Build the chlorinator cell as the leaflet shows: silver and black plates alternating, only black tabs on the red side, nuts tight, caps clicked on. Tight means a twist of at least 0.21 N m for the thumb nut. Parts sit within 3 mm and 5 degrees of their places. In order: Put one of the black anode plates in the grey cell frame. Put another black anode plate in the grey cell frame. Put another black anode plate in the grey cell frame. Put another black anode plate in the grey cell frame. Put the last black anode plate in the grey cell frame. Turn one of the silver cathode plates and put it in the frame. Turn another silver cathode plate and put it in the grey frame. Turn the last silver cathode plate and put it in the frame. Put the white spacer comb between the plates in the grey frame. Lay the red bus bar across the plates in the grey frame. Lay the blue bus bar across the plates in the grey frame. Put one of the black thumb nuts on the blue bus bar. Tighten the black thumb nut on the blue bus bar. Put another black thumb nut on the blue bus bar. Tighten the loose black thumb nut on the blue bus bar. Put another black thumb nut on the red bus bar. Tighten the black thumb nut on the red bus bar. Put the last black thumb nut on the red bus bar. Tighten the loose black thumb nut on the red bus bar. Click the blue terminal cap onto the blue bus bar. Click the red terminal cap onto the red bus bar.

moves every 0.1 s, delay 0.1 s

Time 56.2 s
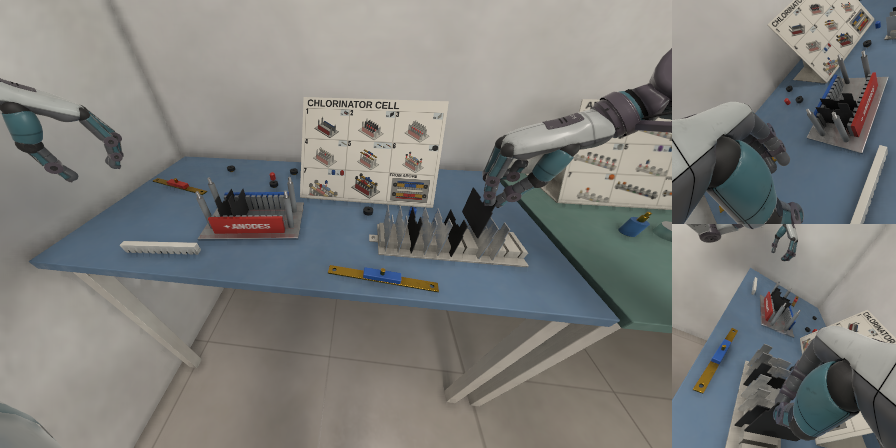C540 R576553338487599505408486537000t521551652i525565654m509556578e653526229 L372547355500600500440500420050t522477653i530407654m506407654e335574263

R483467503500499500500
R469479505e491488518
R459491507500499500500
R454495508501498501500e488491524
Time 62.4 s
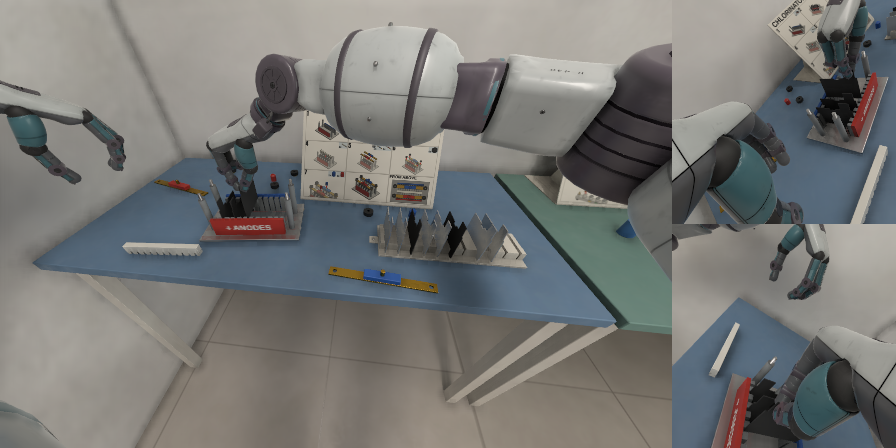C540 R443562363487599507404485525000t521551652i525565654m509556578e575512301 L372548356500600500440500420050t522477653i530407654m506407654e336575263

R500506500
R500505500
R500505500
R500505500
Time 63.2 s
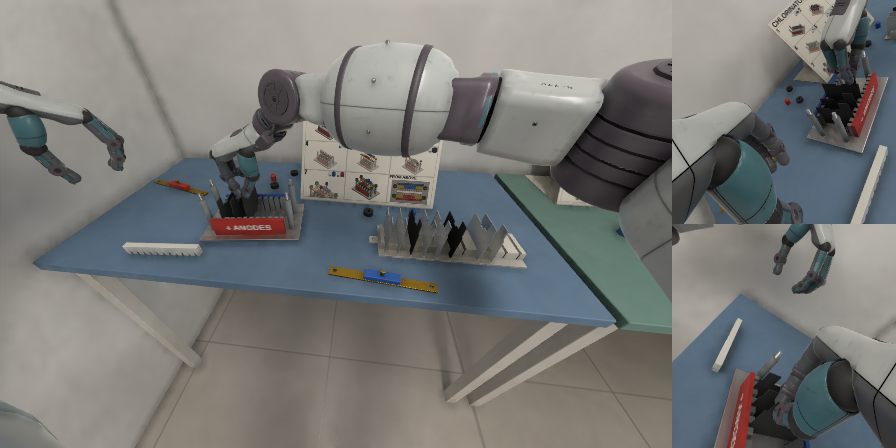C540 R443567363487599507404485525000t521551652i525565654m509556578e575514302 L372548356500600500440500420050t522477653i530407654m506407654e336575263

R500505500 Le500500500
R500505500e500501500
R499502500
R501509499t511530486i506473487
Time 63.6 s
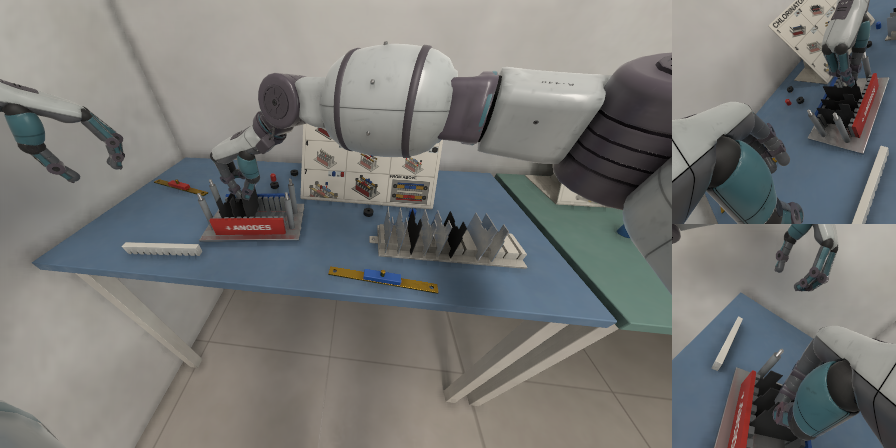C540 R443569363487599508404485525000t521551652i525565654m509556578e575513302 L372548356500600500440500420050t522477653i530407654m506407654e336575263

R500505501
R500506500
R500506499
R500505500
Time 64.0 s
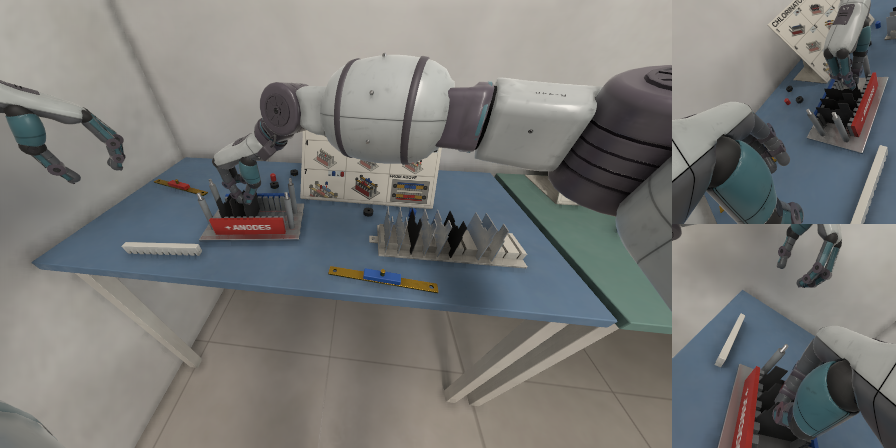C540 R442572363487599507404485525000t522551652i525566654m509556578e575515302 L372548356500600500440500420050t522477653i530407654m506407654e336575263

R500503501
hold
hold
hold
Rt506516494i503486494
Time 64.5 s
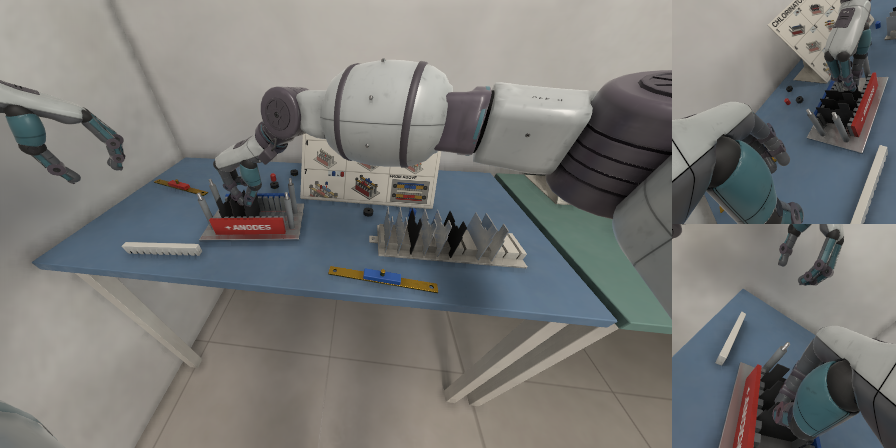C540 R442573363487599507404485525000t522551652i525566654m509556578e575516302 L372548356500600500440500420050t522477653i530407654m506407654e336575263

Rt500501500i500499500
R500500500t500499500i500501500
hold
Rt501500499i500500499
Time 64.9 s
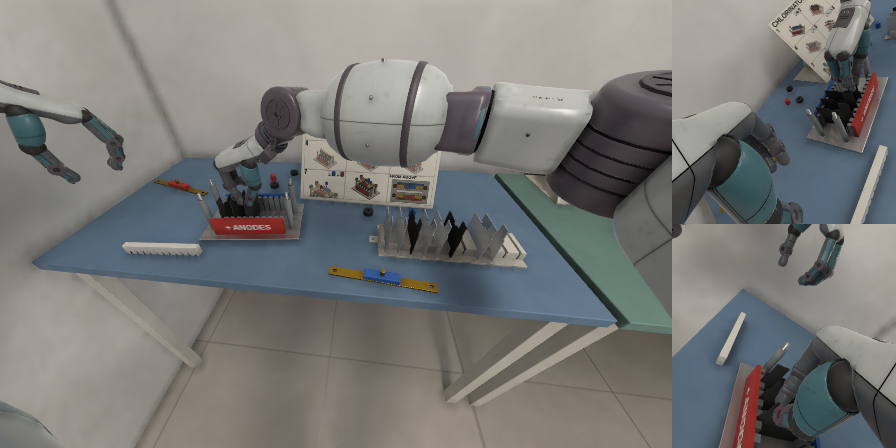C540 R442573363487599507404485525000t521549653i525568655m509556578e575516302 L372548356500600500440500420050t522477653i530407654m506407654e336575263

Rt501499500i500501500
hold
Rt501499500i499501500
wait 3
R500490499
R501479498
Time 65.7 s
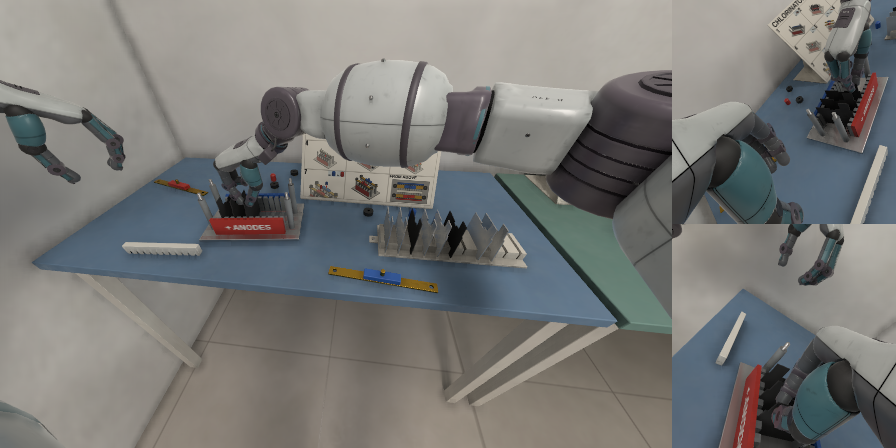C540 R442573363487599507404485525000t522547652i525569654m509556578e575516302 L372548356500600500440500420050t522477653i530407654m506407654e336575263

R504464498e503480496
R509458497t500499500i500501500m500499505 Le500500499
R524468495500501500500t500498501i500502501
R539483493i500502501m500499510
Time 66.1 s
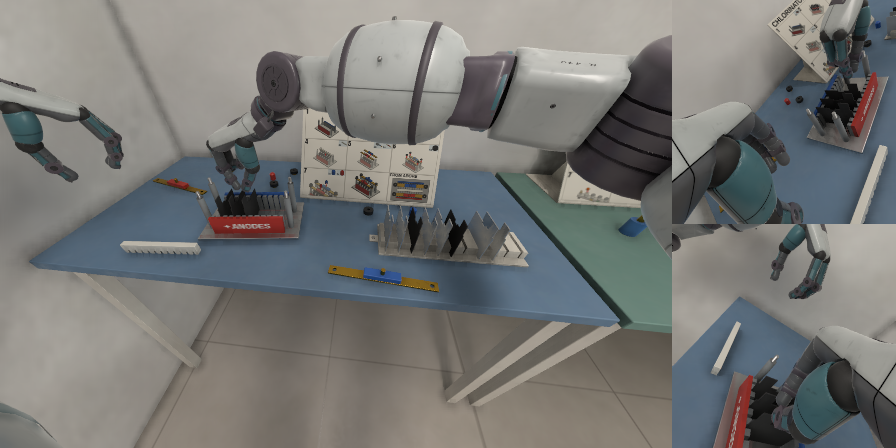C540 R444560362487599508404485525000t522547652i525569654m509555579e577509300 L372547356500600500440500420050t522477653i530407654m506407654e335574263

R551499492499501500500t500498501m500501506
R553500493498501500500i500501500m500500504e544505481
R552502492498501500500m500500505
R551501490499501500500e542504477
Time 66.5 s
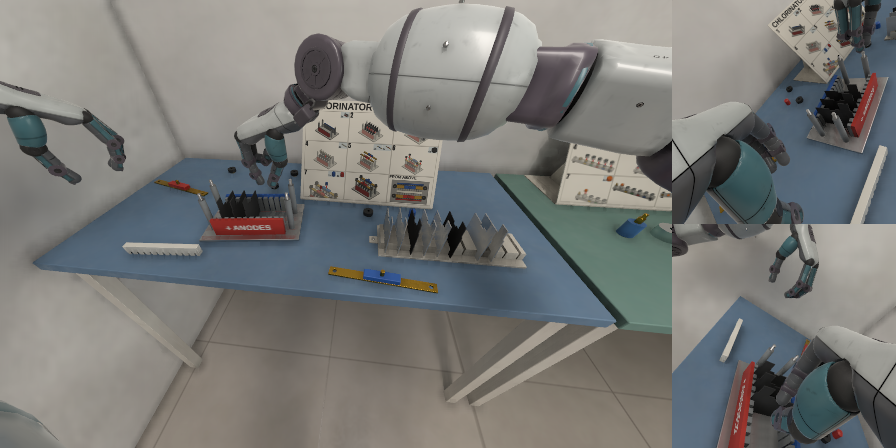C540 R462557359487599508405485526000t521545653i524571655m509555588e593510294 L372549356500600500440500420050t522477653i530407654m506407654e335575263

R552503490499501500500 Le500502502
R552500491499501500500e539505475
R552505491498502499500m500500501
R550499492
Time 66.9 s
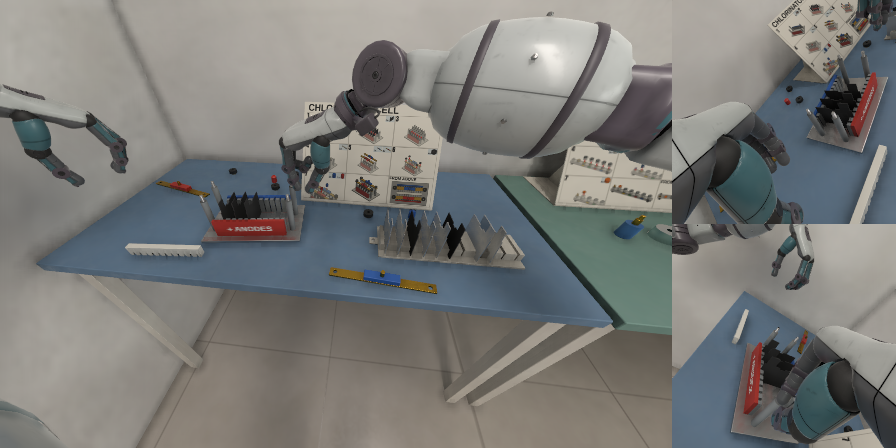C540 R484558355486599507405485528000t521544653i524572655m509554592e610513284 L372549356501600500440500420050t522477653i530407654m506407654e336576263

R550500491499501499500e533507472
R551500491499501500500
R553499492499501500500e531505469
R553503490498501500500
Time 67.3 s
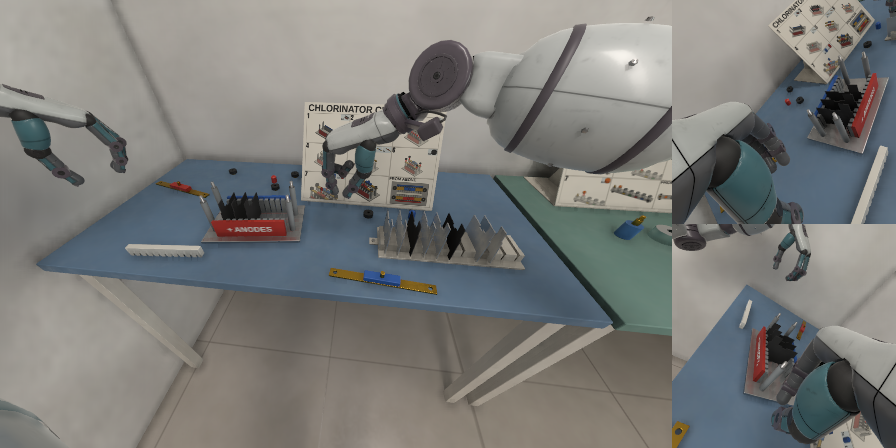C540 R504559352487599508406485530000t521544653i524572655m509554593e625517273 L372550357500600500440501420050t522477653i530407654m506407654e336577263

R552499492
R552500491499501499500e526507469
R552499491499502499500
R552499491e522505468
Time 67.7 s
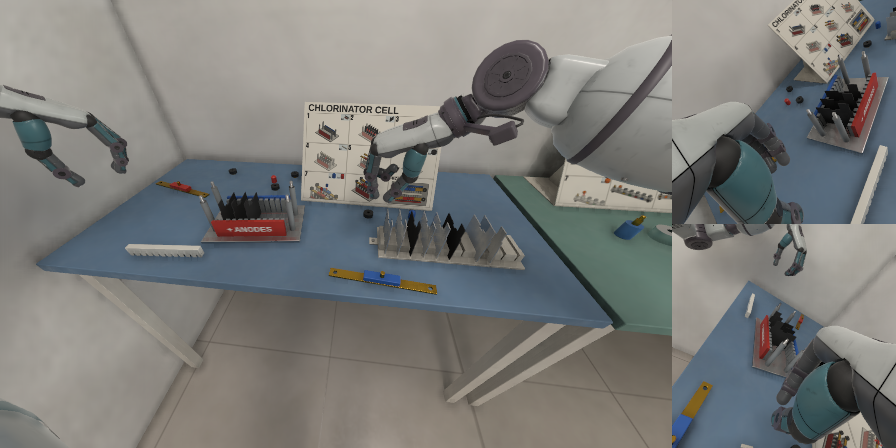C540 R526558348486599507406485532000t521544653i524572655m509554593e637520259 L372549356500600500440500420050t522477653i530407654m506407654e336576263

R551497493499501500500
R551500492499501500500e517505471
R551502491498501499500
R551502491498501499500e515505470
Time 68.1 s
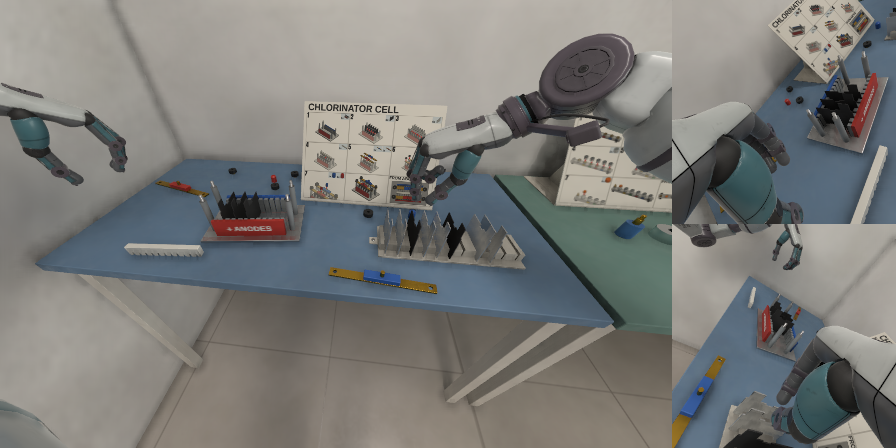C540 R547558344487599506407485534000t521544653i524572655m509554593e645523246 L372549356500600500440500420050t522477653i530407654m506407654e336576263

R549507492499501500500
R543513494499501500500
R527523496e507510486
R510523501
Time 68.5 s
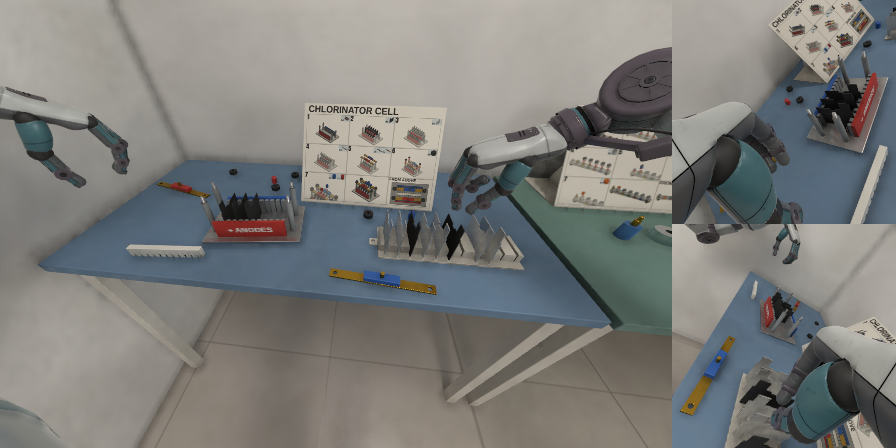C540 R567562341486599505408485535000t521544653i524572655m509554593e651528235 L372551357500600500440500420050t522477653i530407654m506407654e336577263

R500516502500500499500
R499504501
hold
hold
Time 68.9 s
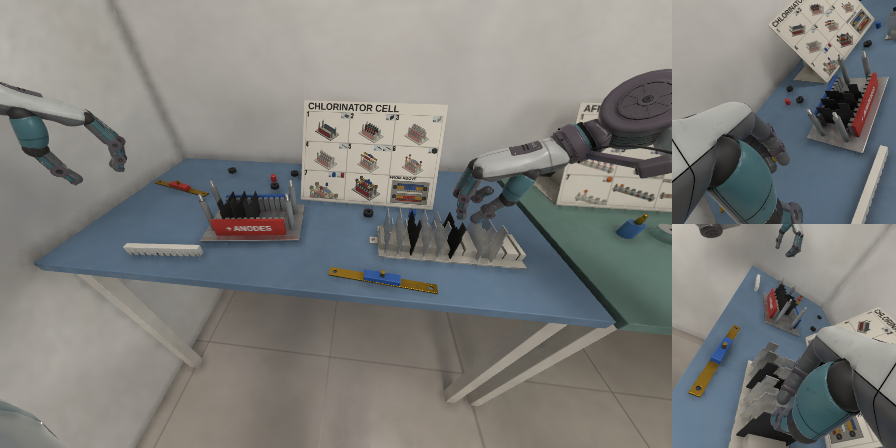C540 R570567341487599505408486535000t521544653i524572655m509554593e652529232 L372549356500600500440500420050t522477653i530407654m506407654e336576263

R500501500
R500503500
R500505499
R500506499
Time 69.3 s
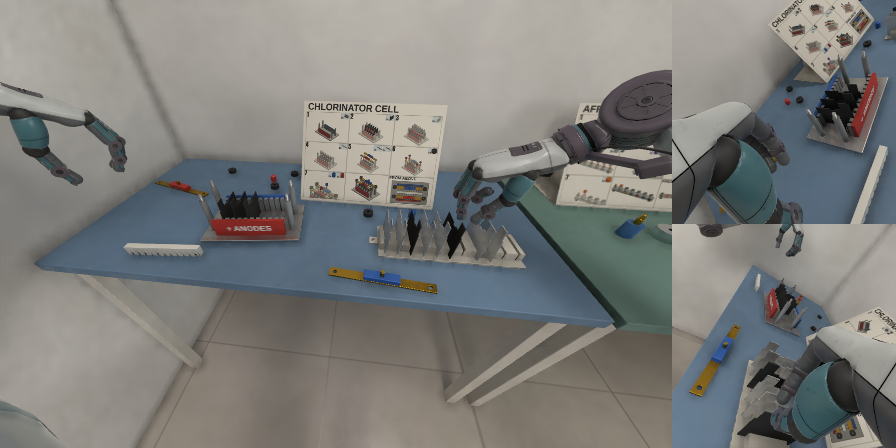C540 R570568340487599505408486535000t521544653i524572655m509554593e652529232 L372549356500600500440500420050t522477653i530407654m506407654e336576263

R500506499
R499506499500501500500
R499506499
R500506500
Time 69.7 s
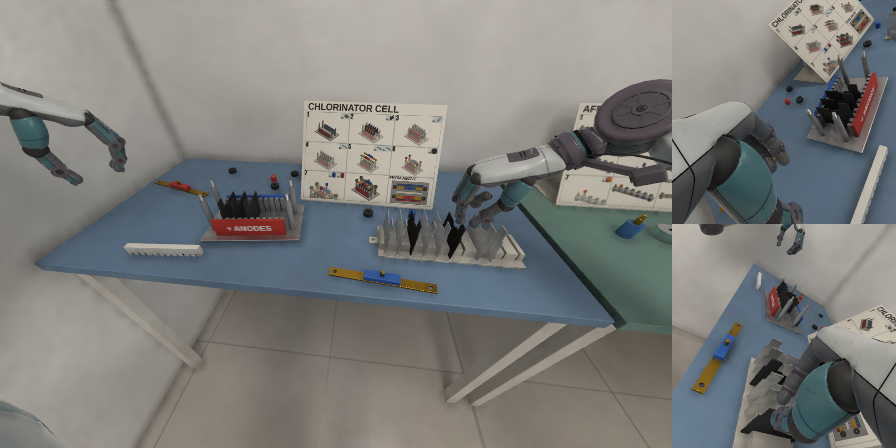C540 R570570340487599505408486536000t521544653i524572655m509554593e652530232 L372549356500600500440500420050t522477653i530407654m506407654e336576263

R500506500
R500506500
R500506499
R500506499
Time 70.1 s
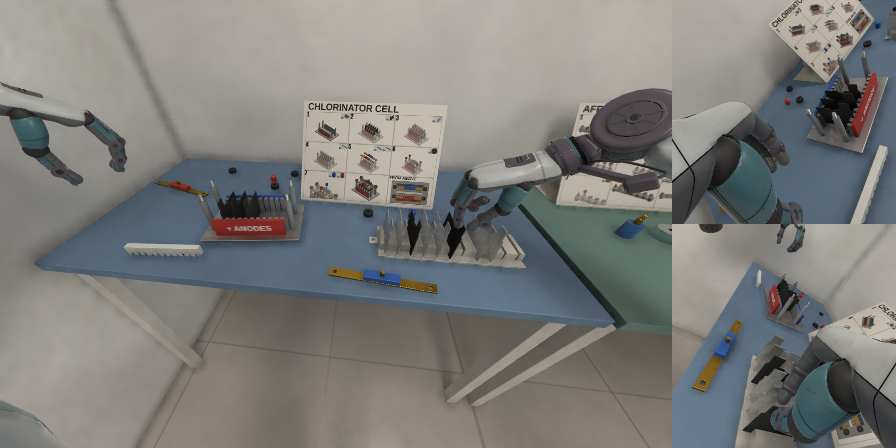C540 R570572340487599505408486536000t521544653i524572655m509554593e652531232 L372549356500600500440500420050t522477653i530407654m506407654e336576263

R500506499
R500504499
hold
hold
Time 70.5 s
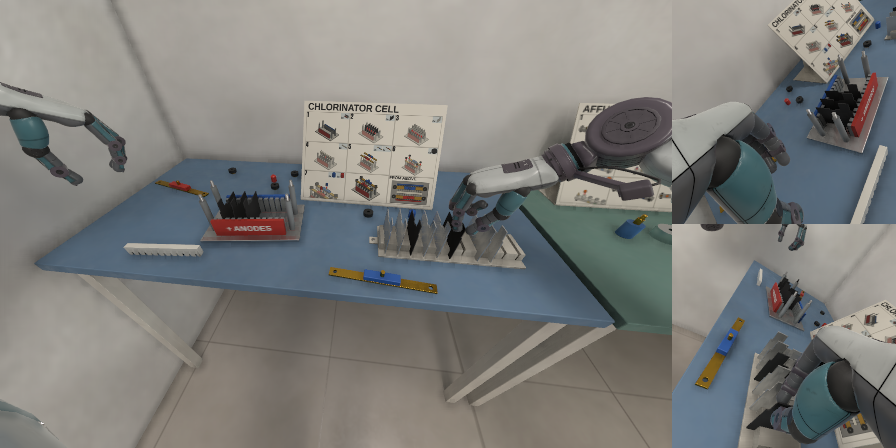C540 R570575340487599505408486536000t521544653i524572655m509554593e652532231 L372549356500600500440500420050t522477653i530407654m506407654e336576263

Rt500501500i500499500
Rt500504500i500496500
Rt500505500i500495500
Rt500505500i501494500
Rt500501500i500497500
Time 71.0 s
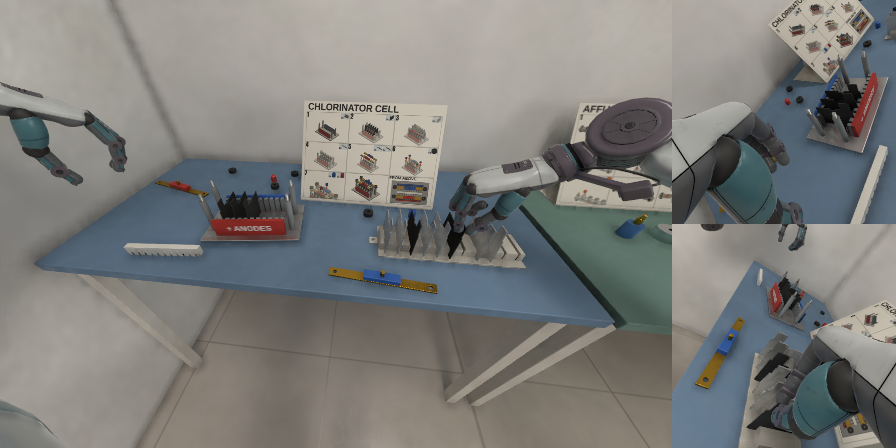C540 R570575340487599505408486536000t522548653i524569655m509554593e652532231 L372549356500600500440500420050t522477653i530407654m506407654e336576263

Rt501513495i502486494m500500498
Rt503525489i505474487m500499496
Rt504533484i506469483
Rt504531486m500500496
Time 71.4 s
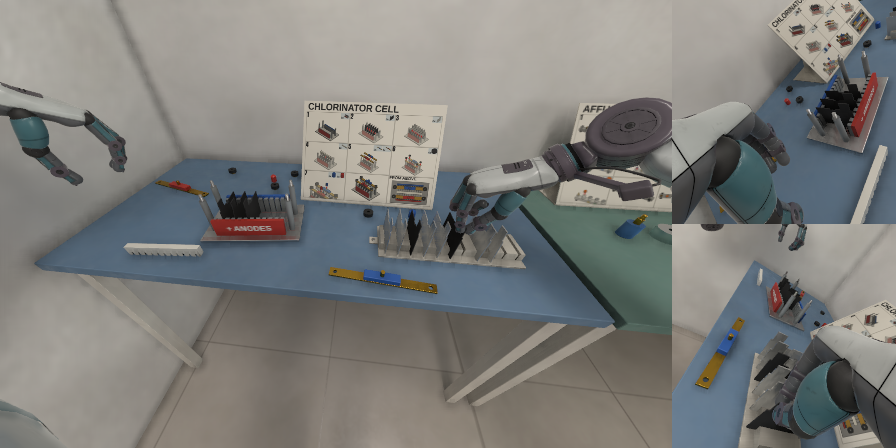C540 R570575340487599505408486536000t521551652i525566655m509554590e652532231 L372549356500600500440500420050t522477653i530407654m506407654e336576263

R500500500m500500496
R500498500m500500496
R500495500m500500496e500494501
R500491500
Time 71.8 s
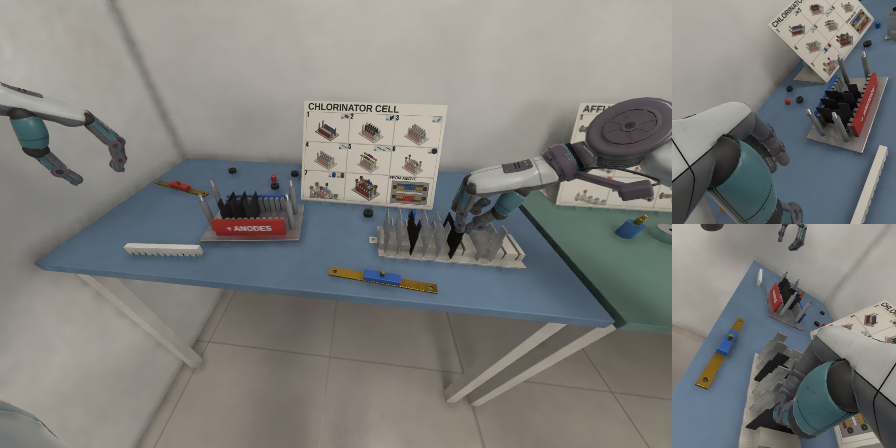C540 R570574340487599505408486536000t521551652i526566655m509554585e652532231 L372549356500600500440500420050t522477653i530407654m506407654e336576263

R500488500t505529486m500500496
R500483500
R500479500m500500497
R500471500m500501498e498487502
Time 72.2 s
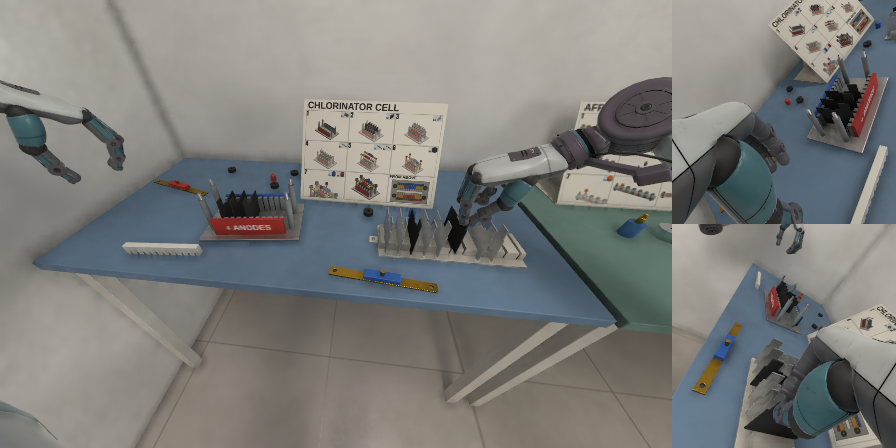C540 R570568339487599505408486536000t521551652i526566655m509554581e652529231 L372548356500600500440500420050t522477653i530407654m506407654e336575263

R500463500
R500456500m500502498
R500456499e497481504
R491461502
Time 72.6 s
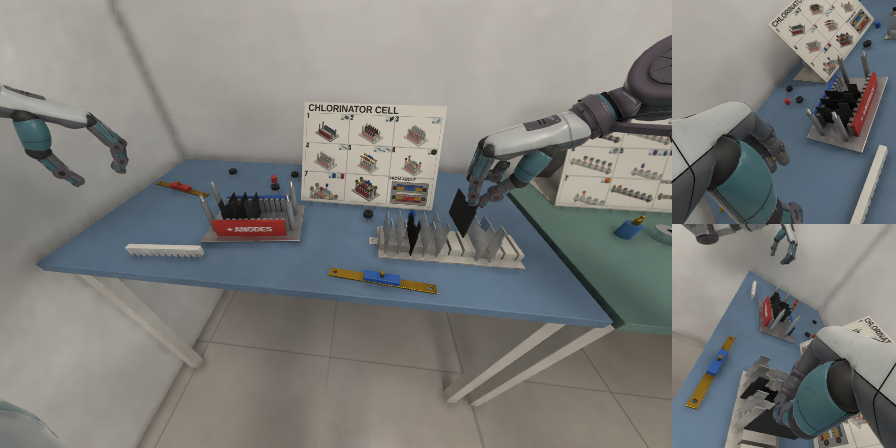C540 R570554340487599505408486536000t521551652i526566655m509556579e652525233 L372550356500600500440500420050t522477653i530407654m506407654e336576263

R477472505500499500500
R464485508e489488523
R457494509500499500500
R454498509500499500500
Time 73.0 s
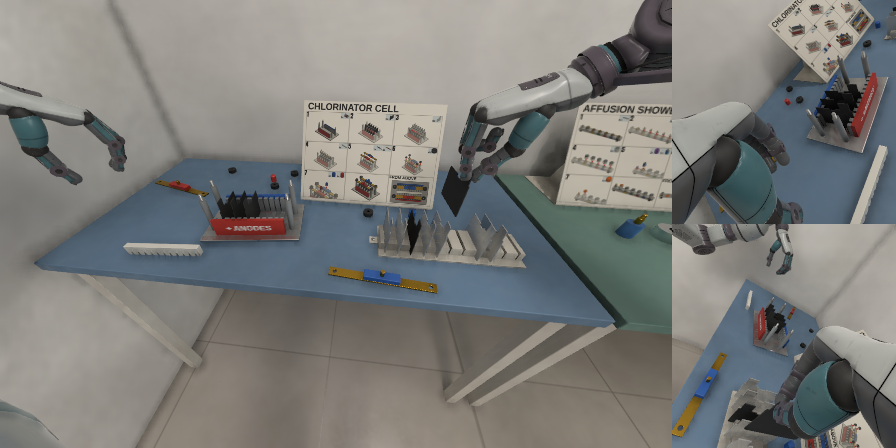C540 R559542341487599505407486535000t521551652i526566655m509556578e648516238 L372548356500600500440500420050t522477653i530407654m506407654e336574263

R453496509501498500500e484491527
R454498508
R455497508501499500500e482490526
R455499509501499500500
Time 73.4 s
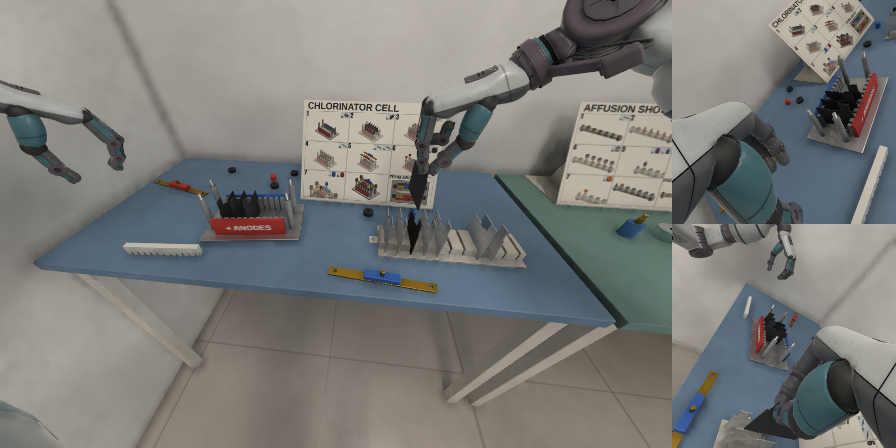C540 R540542345488599505407487534000t521551652i526566655m509556578e642514250 L372548356500600500440500420050t522477653i530407654m506407654e336575264

R456498509501498501500e481491525
R456500508501498501500
R456498509
R455499509501499500500t506529487e476493526
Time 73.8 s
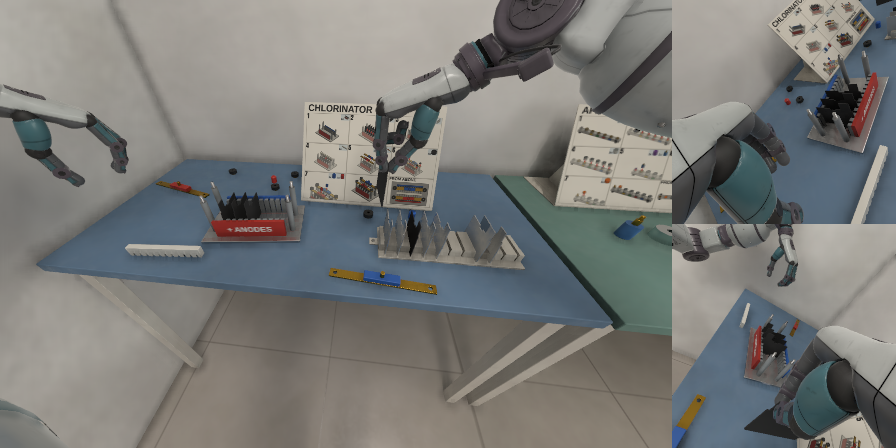C540 R522543349488599505406487531000t521551652i526566655m509556578e634512261 L372550356500600500440500420050t522477653i530407654m506407654e336576263

R455498510
R455498509501499500500e473491525
R455496509
R455498507501498501500e471491523
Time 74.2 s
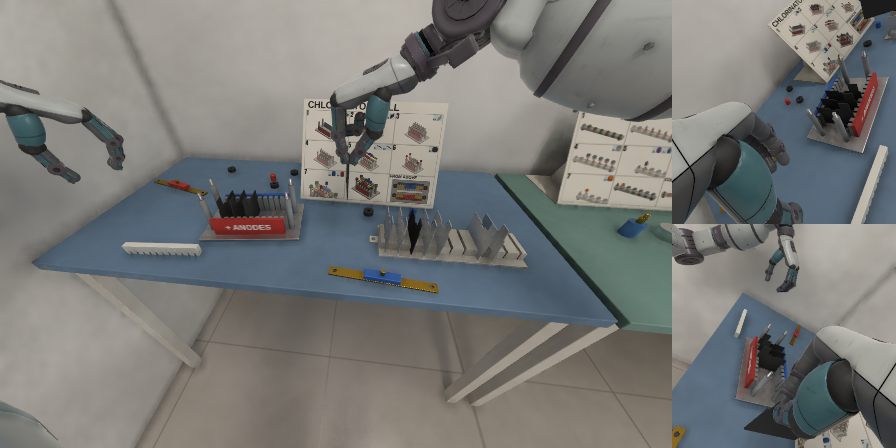C540 R503540353488599505405487530000t521551652i526566655m509556578e622506272 L372548356500600500440500420050t522477653i530407654m506407654e336575263

R455498507 Le500499498
R455498507501499500500
R455496507502499500500
R455500507
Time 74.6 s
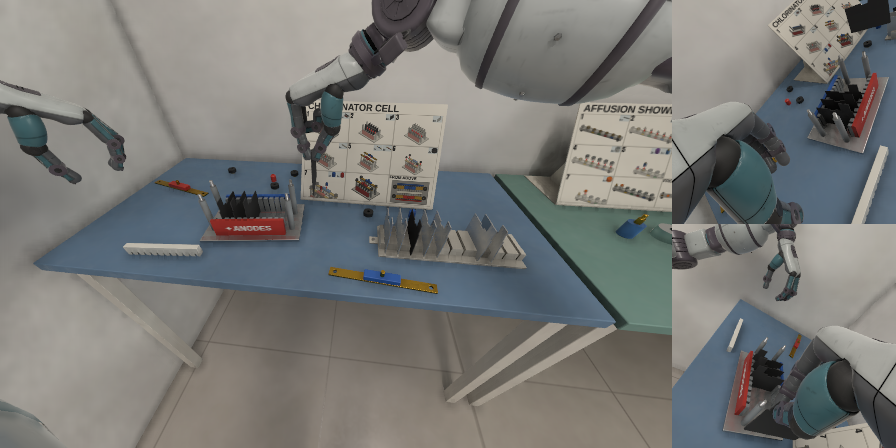C540 R485540356488599506405487528000t521551652i526566655m509556578e610502282 L372549356500600500440500420050t522477653i530407654m506407654e336575263

R456498510501499501500
R456498510501498501500e465497519
R456500509
R456502507501499500500
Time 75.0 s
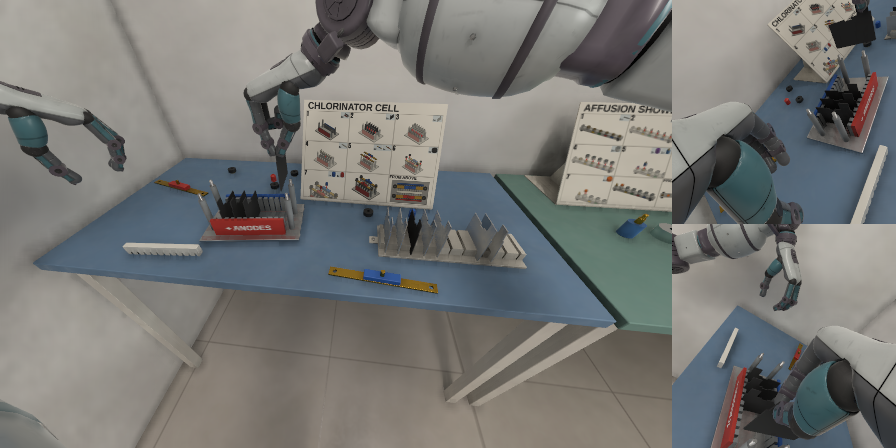C540 R466539360487599506404486526000t521551652i526566655m509556578e595501290 L372548356500600500440500420050t522477653i530407654m506407654e336575263

R457505507501499500500e464498515
R467516506
R482531504
R495536502501500501500t507529486e500517505
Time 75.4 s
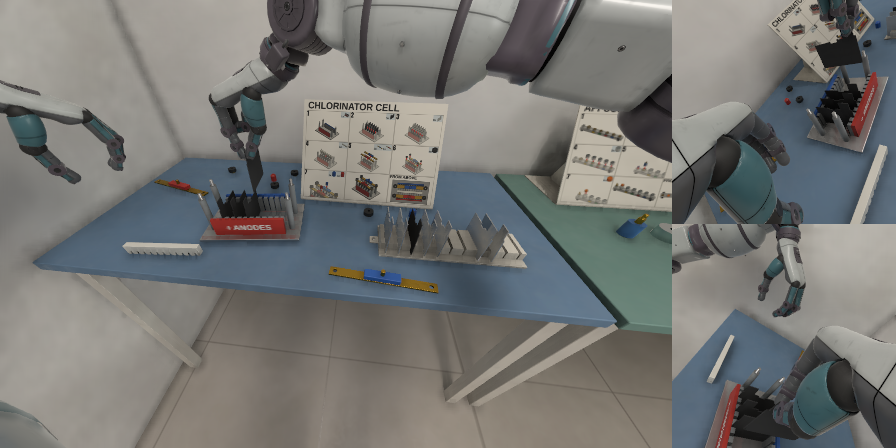C540 R451543362487599506404486524000t521551652i526566655m509556578e581501297 L372548356500600500440500420050t522477653i530407654m506407654e336575263

R501531501 Le500500499
R501517500e503507500
Le499503502
Re501496499
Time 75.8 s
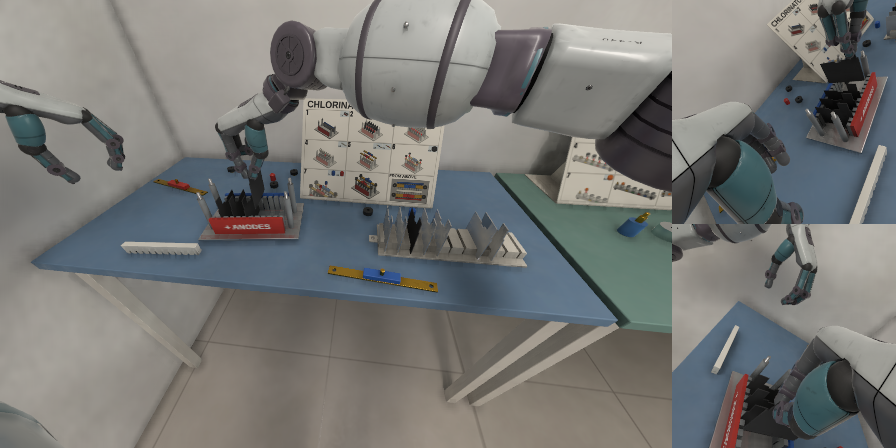C540 R450553362486599506404485524000t522551652i526566655m509556578e580505298 L372547355500600500440500420050t522477653i530407654m506407654e335574263

Le501496498
hold
hold
R500499502
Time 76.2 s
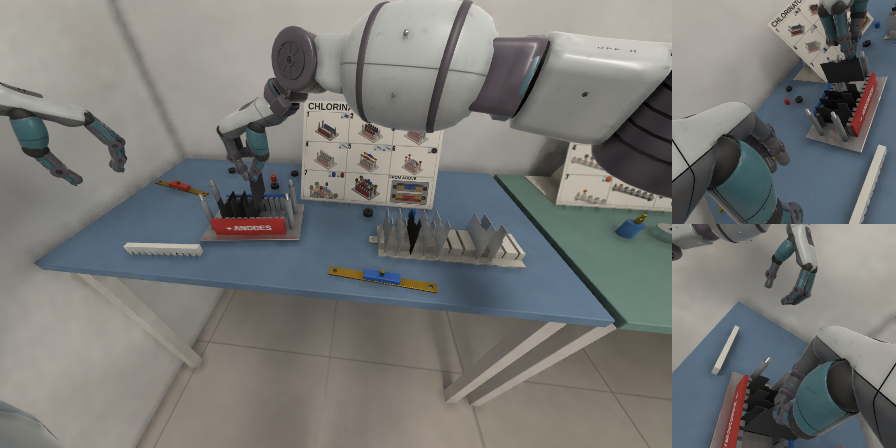C540 R450554363487599507404485524000t522551652i526566655m509556578e581508299 L372549356500600500440500420050t522477653i530407654m506407654e336576263

R501502500501500500500
R501504500
R501506500502500500500
R501509501502501500500e502497499
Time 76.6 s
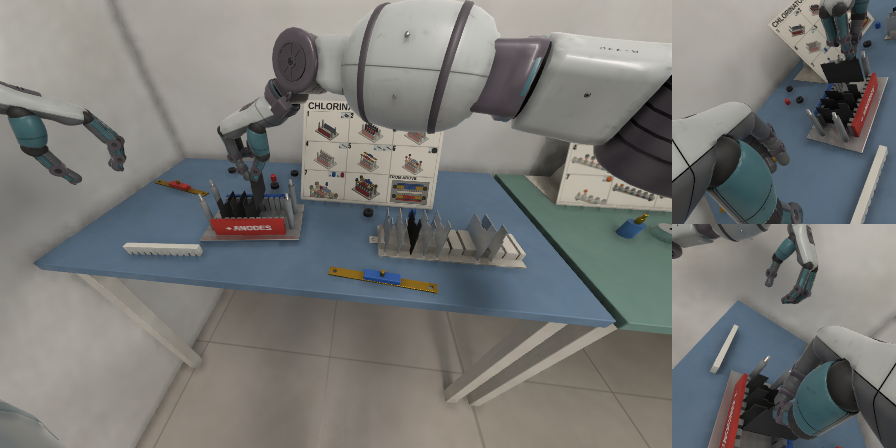C540 R451555363486599508404485524000t522551652i526566655m509556578e581508299 L372548356500600500440500420050t522477653i530407654m506407654e336575263

R501510501503501500500
R500508500t508529487
R500509499502501500500
R500505501
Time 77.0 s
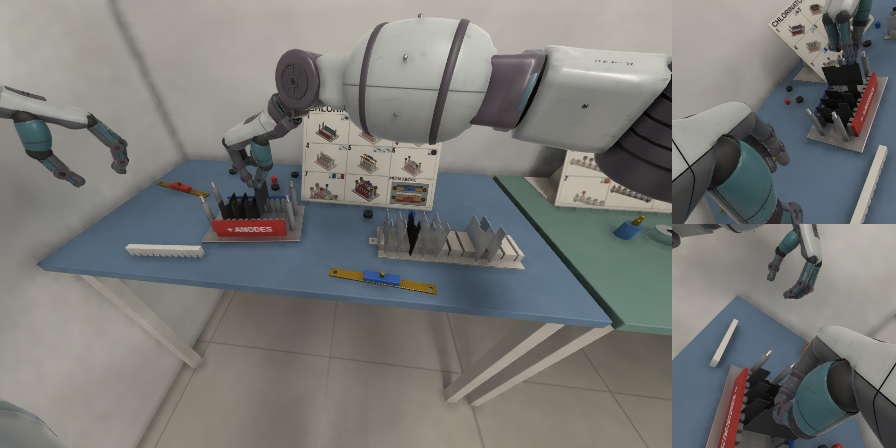C540 R451561364487599511404484524000t522551652i526566655m509556578e582509299 L372550356500600500440500420050t522477653i530407654m506407654e336577263

hold
R500500500
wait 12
R500500499
R500501498
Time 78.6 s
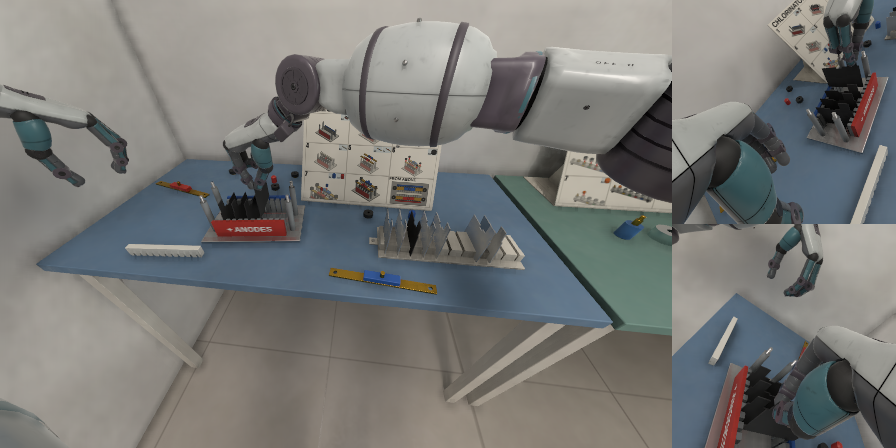C540 R451562364487598512405484525000t522551652i526566655m509556578e583509299 L372550356500600500440500420050t522477653i530407654m506407654e336576263

R500501498
R500502498
R499502498
R500503499
